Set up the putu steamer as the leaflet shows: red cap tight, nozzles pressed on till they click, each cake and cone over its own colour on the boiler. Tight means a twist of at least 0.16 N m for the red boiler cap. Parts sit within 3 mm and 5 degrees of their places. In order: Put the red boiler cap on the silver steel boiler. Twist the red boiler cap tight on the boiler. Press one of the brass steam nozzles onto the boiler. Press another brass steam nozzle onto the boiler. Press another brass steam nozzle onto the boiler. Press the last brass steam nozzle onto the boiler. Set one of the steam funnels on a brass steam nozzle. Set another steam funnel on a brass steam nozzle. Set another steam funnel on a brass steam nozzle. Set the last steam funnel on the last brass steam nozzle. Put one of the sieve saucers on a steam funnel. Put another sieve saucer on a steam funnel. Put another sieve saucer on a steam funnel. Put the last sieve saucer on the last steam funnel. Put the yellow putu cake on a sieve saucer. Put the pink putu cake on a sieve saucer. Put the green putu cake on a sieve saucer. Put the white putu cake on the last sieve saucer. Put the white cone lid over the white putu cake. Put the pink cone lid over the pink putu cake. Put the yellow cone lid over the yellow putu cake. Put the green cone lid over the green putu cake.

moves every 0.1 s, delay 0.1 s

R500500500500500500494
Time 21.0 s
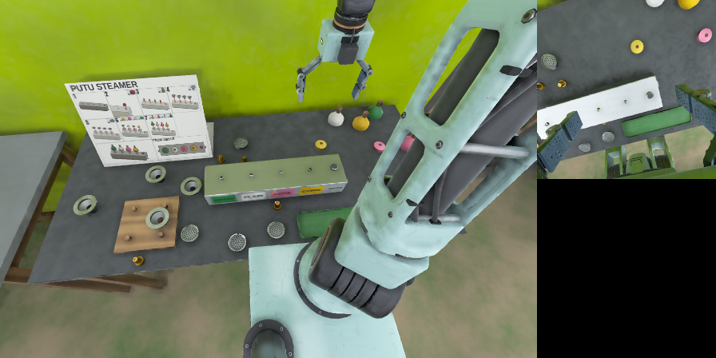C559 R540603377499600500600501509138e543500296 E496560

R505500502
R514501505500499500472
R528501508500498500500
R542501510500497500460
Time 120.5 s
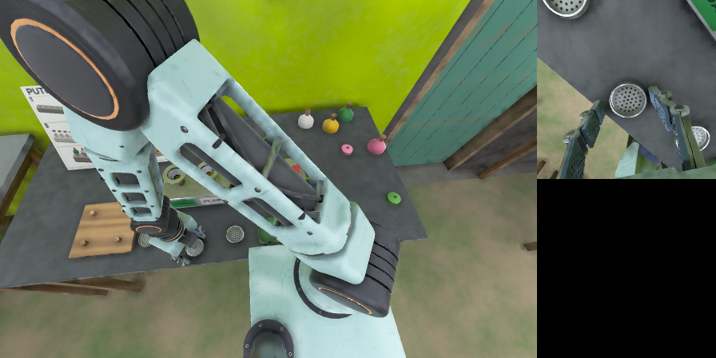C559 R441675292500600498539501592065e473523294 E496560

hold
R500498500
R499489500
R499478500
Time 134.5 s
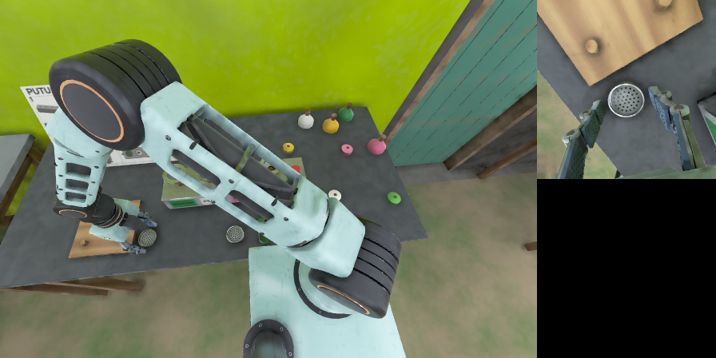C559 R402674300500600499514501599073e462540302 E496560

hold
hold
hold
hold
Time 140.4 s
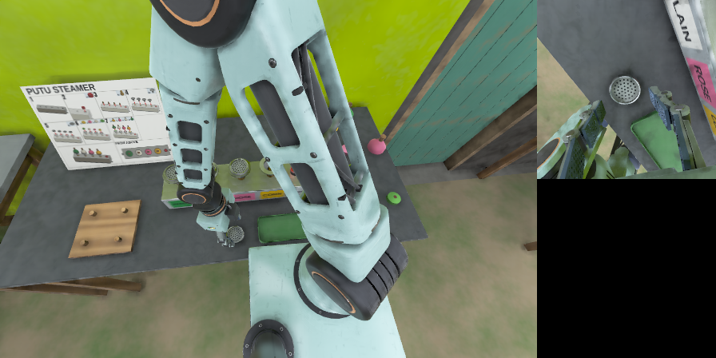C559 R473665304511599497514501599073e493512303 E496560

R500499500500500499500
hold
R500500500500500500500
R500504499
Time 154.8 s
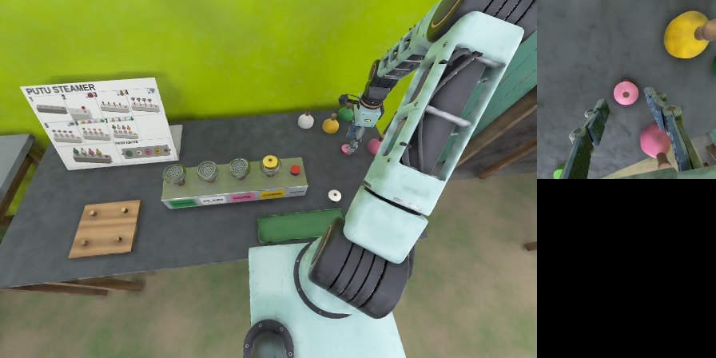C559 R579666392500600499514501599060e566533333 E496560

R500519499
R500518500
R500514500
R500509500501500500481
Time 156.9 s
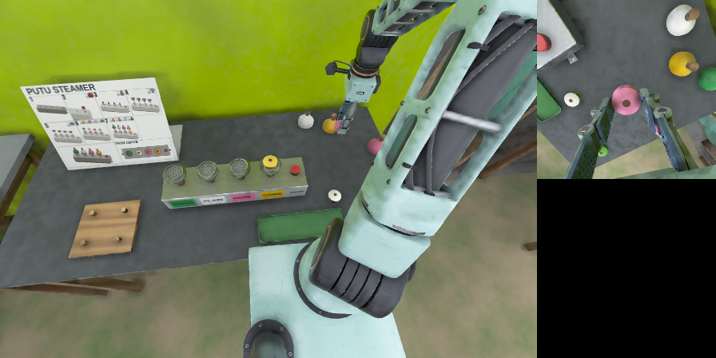C559 R553630381500600500514500599044e549508310 E496560

R442495475
R442499474
R441501474
R441502475
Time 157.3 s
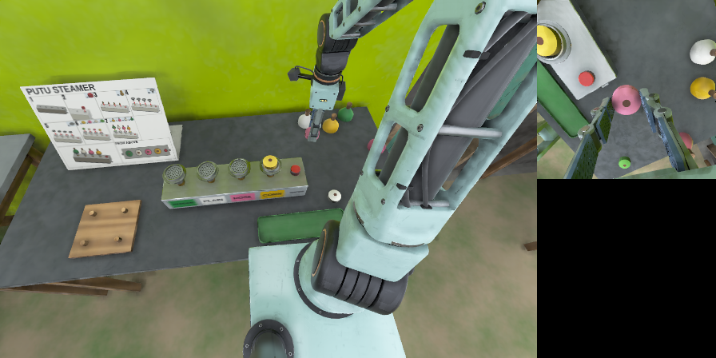C559 R528629370501600500514500599044e539503303 E496560

R439501474
R440500475
R440499475
R439499475
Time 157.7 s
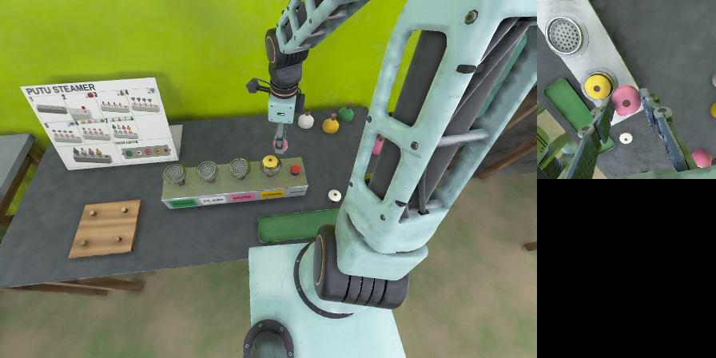C559 R502629358501600500514500599044e530501299 E496560

R441501476
R447505478
R455509482
R472513488
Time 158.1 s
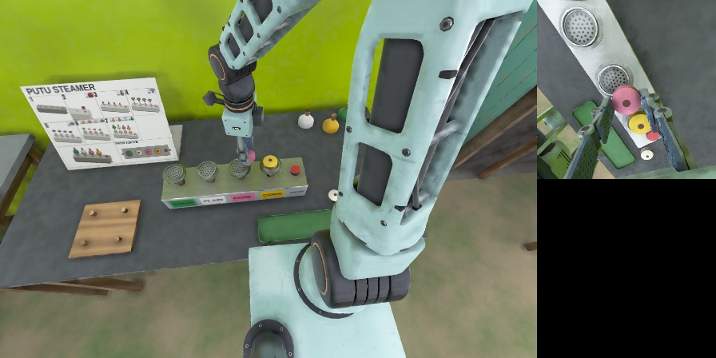C559 R480631349501600500514500599044e523502300 E496560

R488515494
R498510499
R501504500
hold
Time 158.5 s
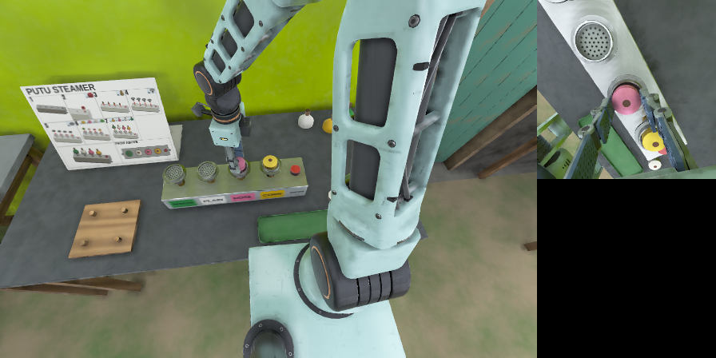C559 R477635347500600499514501599044e521503303 E496560

hold
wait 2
R500501501
R500503501
R500504501
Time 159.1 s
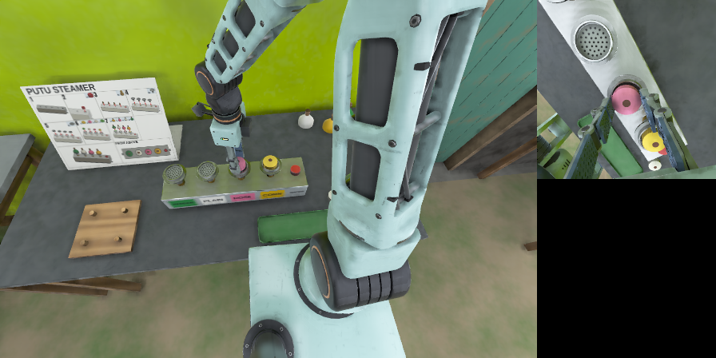C559 R477635347500600499514501599044e521504304 E496560

R500504500
R499504500
R499504500
R499504500
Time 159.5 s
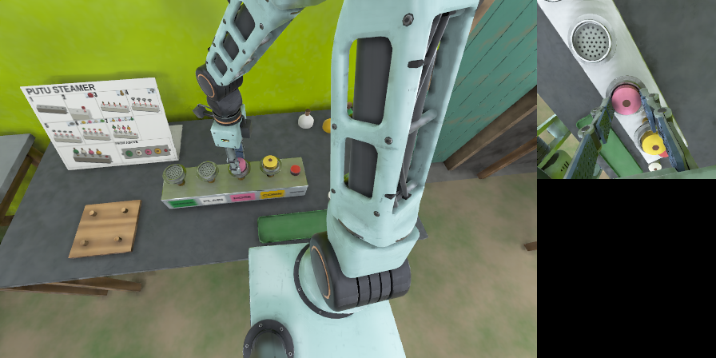C559 R476637348500600499514501599044e520504305 E496560

hold
hold
hold
hold
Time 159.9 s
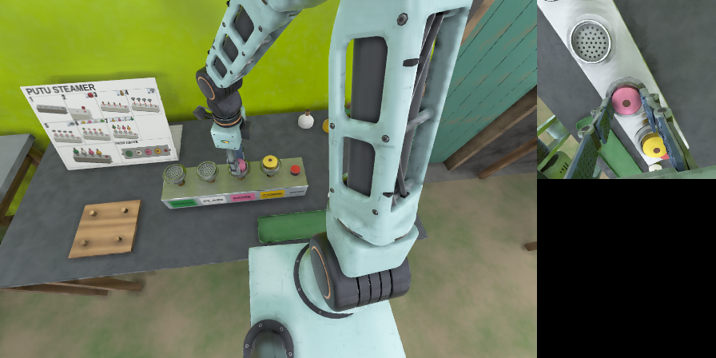C559 R476638348500600499514501599044e520504305 E496560

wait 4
R500500500500500500510
hold
hold
hold
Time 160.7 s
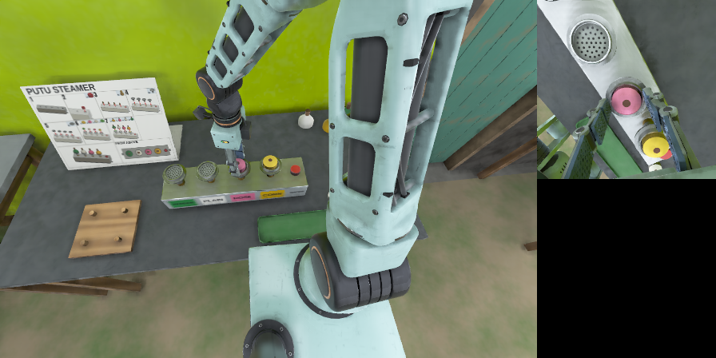C559 R476638347500600499514501599054e520504305 E496560

R501496500
R503487499
R512482499
R529484499500500500505
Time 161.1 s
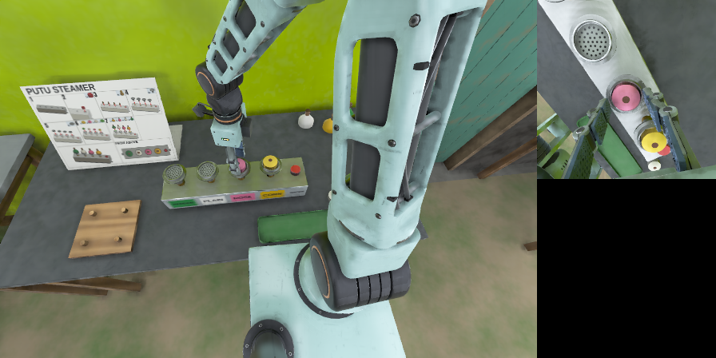C559 R479633347500600500514500599054e522502301 E496560

R546490501
R558496501
R564499502
R565499501
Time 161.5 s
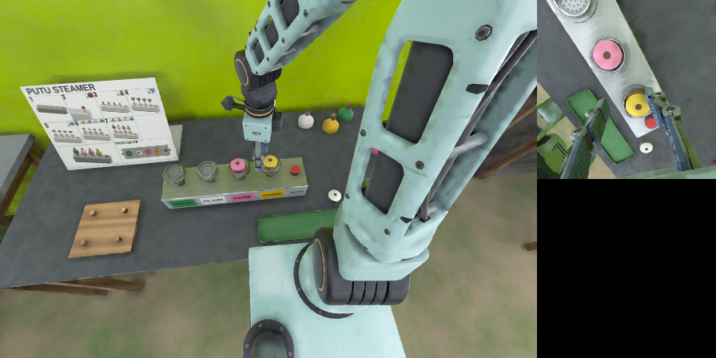C559 R501631348499600500514500599059e530499292 E496560

R566499499
R565500497
R566500497500500499505
R567500497
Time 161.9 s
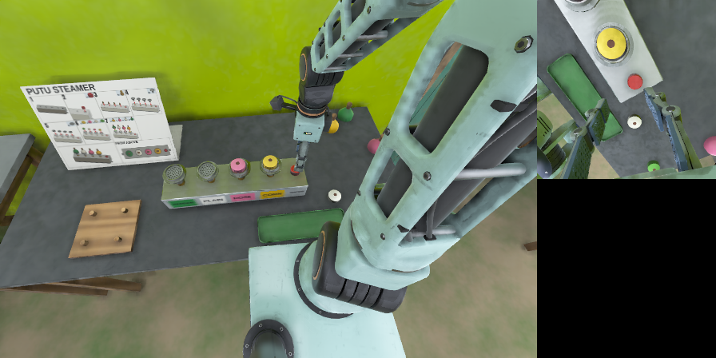C559 R530630347499600500514500599062e535497287 E496560

R566500496
R565499494499500499497
R566499493
R565500493
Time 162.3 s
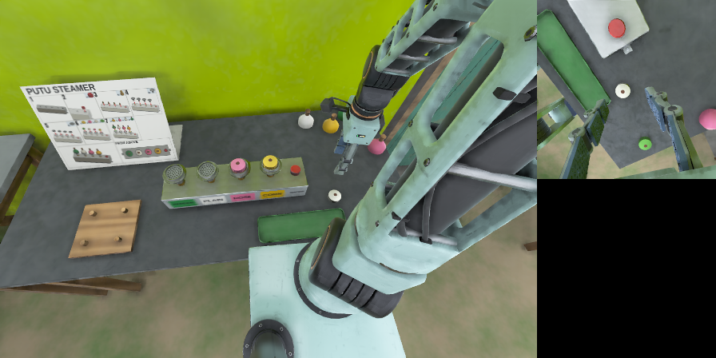C559 R555630346498600499514501599061e540497286 E496560

R565501492500500498500
R566501491
R565505491
R564513491
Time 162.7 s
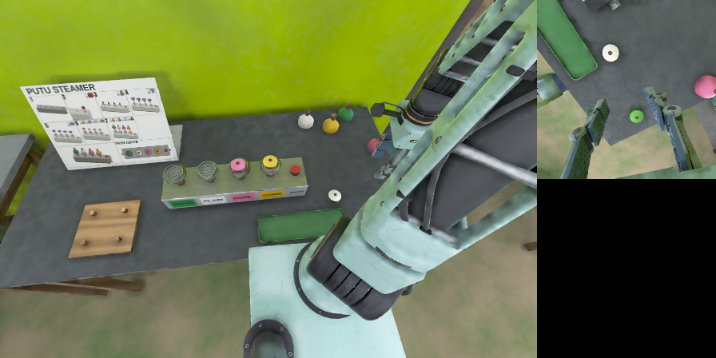C559 R583631342499600499514501599061e548499289 E496560

R559525492
R550539493
R538549494
R525555495
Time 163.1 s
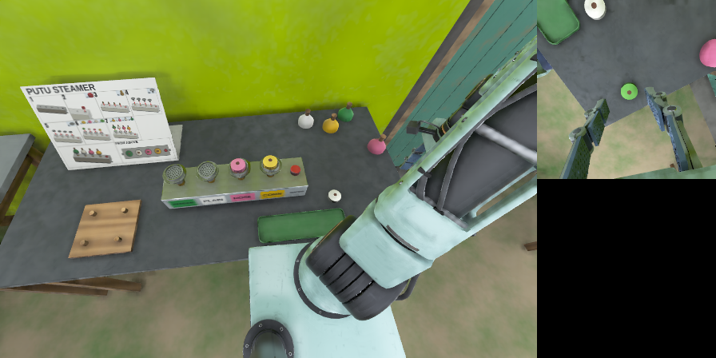C559 R608646338499600499514501599061e568509299 E496560

R513551497
R505541499
R501526500
hold
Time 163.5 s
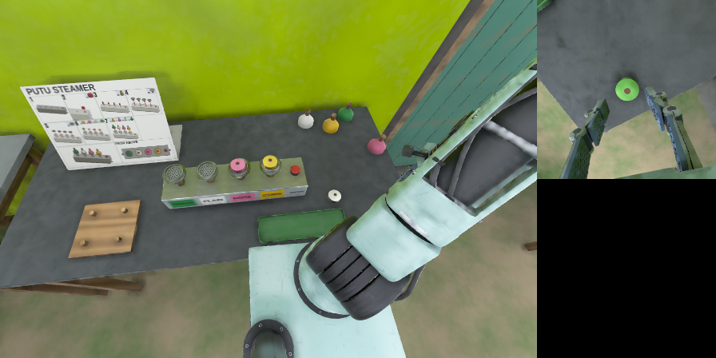C559 R612664337500600499514501599061e579519306 E496560

R499503501
hold
hold
R500507501
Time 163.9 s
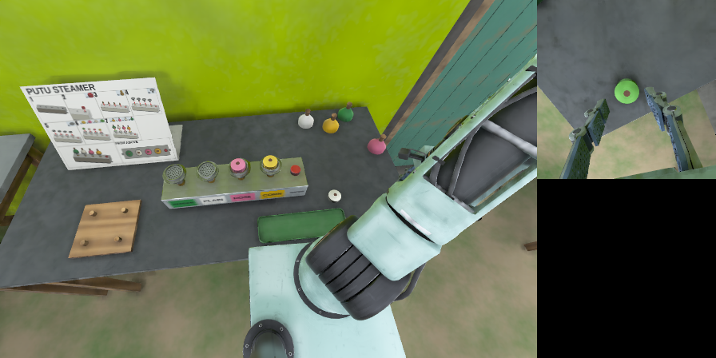C559 R612664337500600499514501599061e579519307 E496560

R500515502
R499520502
R499520501
R500515500
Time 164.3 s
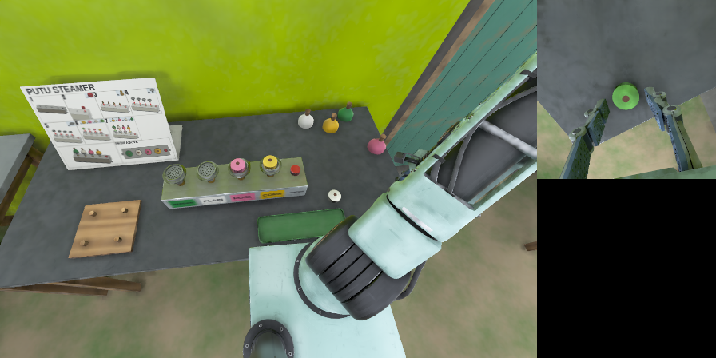C559 R612672338500600499514501599061e582524310 E496560

R500509500500500500480
R500504500
hold
hold
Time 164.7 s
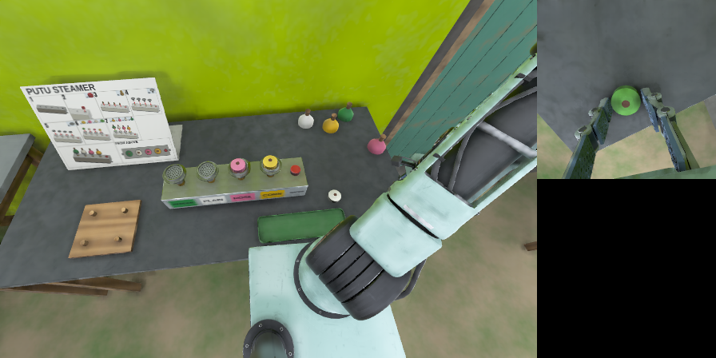C559 R612674338500600499514501599044e584526311 E496560

R500498500
R499489500
R499476500
R497458501
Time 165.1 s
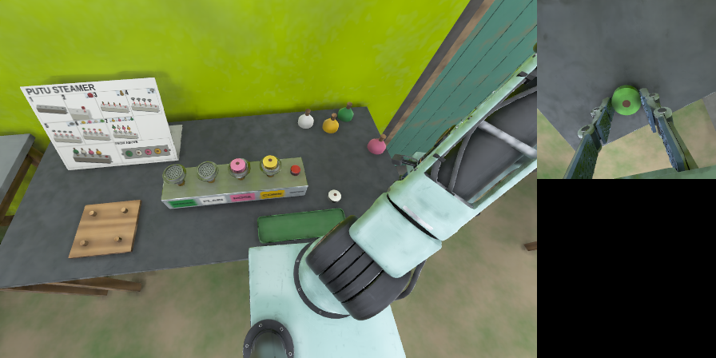C559 R612669338500600499514501599044e581522309 E496560

R493445502
R485438502
R478437504
R466443505
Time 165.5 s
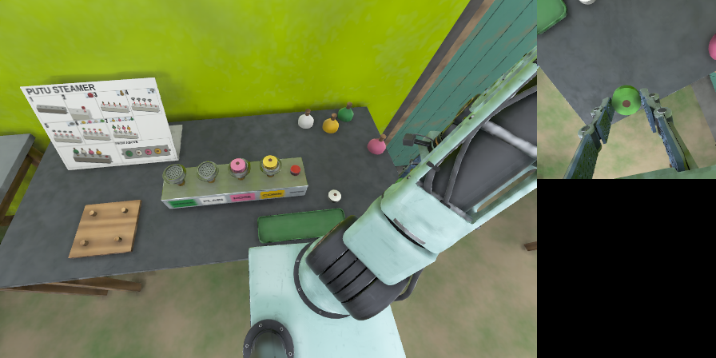C559 R606644339501600500514500599044e566507298 E496560

R455454506
R445469508
R439481510
R435492511
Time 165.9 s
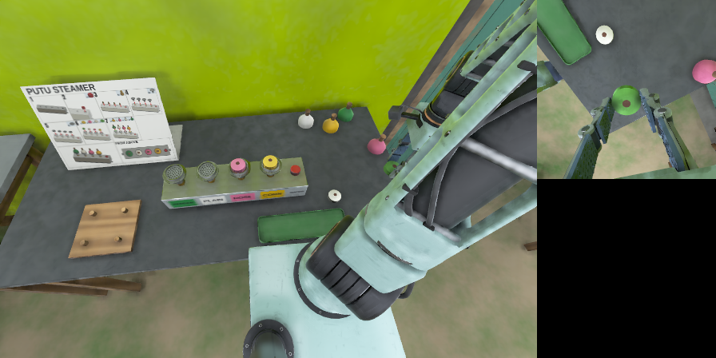C559 R584629342501600499514501599044e549499288 E496560

R434497512
R434500511
R433500509
R433500508
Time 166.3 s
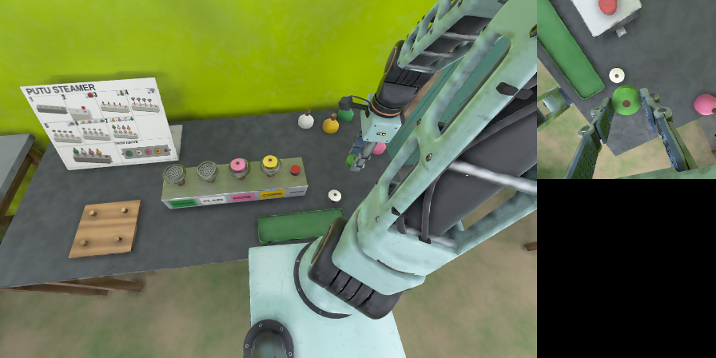C559 R555628346501600499514501599044e540497285 E496560

R432501508
R433501507
R433501504
R433501503
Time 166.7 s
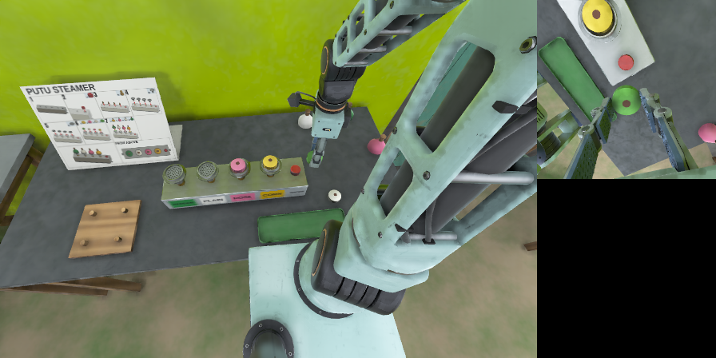C559 R527628349501600499514501599044e534497287 E496560

R433500502
R434500500
R435501496
R434501494
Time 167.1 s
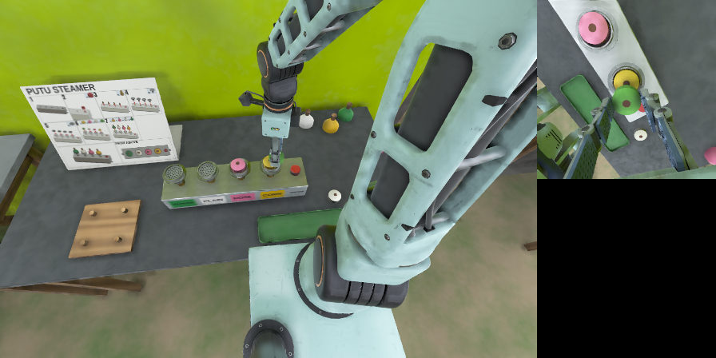C559 R502628348501600499514501599044e530498290 E496560

R433501494
R433502494
R433502494
R434500494
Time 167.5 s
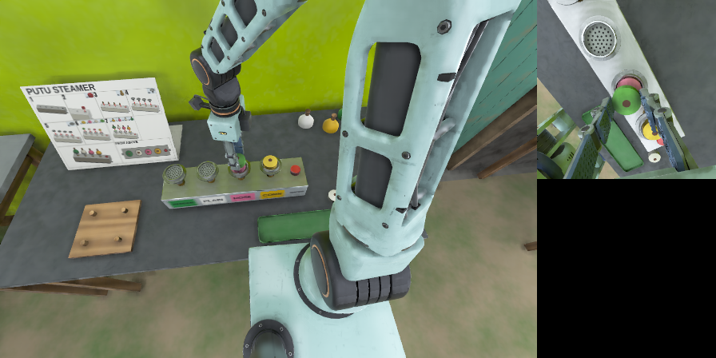C559 R473629345501600499514501599044e522501299 E496560

R434499493
R435499493
R437500493
R442503494
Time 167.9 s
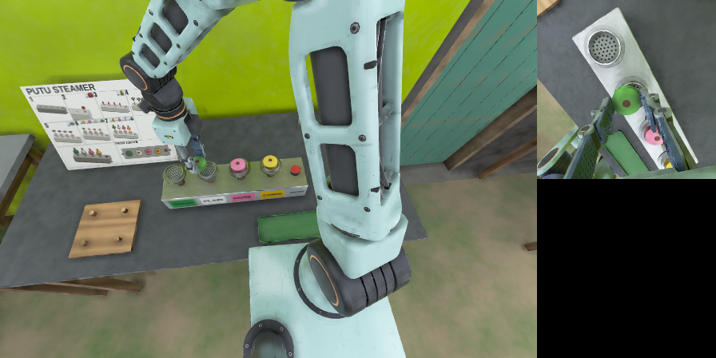C559 R442629342501600499514501599044e506510309 E496560

R450509496
R469514498
R486516500
R497510500
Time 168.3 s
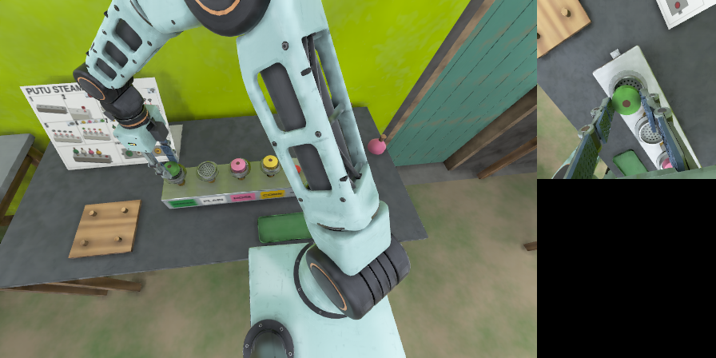C559 R427634341501600499514501599044e495517313 E496560

R500504500
R501500500
hold
hold
